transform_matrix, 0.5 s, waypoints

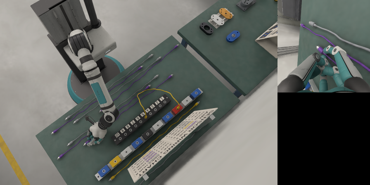R 622 -323 15, 0 -74 -67, 59 54 -60, 23, tips 0 22 112, 12 -5 146, -16 -17 84, -9 10 146, -23 -8 146. Base. Camera 944 -186 1311, -27 21 -94, 62 78 -1
matrix: -0.808 0.589 -0.005 0.622 0.396 0.538 -0.744 -0.323 -0.436 -0.604 -0.668 0.015; gripper: 0.023; thumb: 0.000 0.022 0.112; index: 0.012 -0.005 0.146; middle: -0.016 -0.017 0.084; ring: -0.009 0.010 0.146; little: -0.023 -0.008 0.146
base: 0.000 0.000 0.000

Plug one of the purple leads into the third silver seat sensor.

matrix: -0.809 0.588 -0.006 0.622 0.398 0.539 -0.743 -0.323 -0.433 -0.603 -0.670 0.012; gripper: 0.019; thumb: 0.000 0.028 0.100; index: 0.003 0.002 0.141; middle: -0.013 -0.017 0.094; ring: 0.002 0.003 0.140
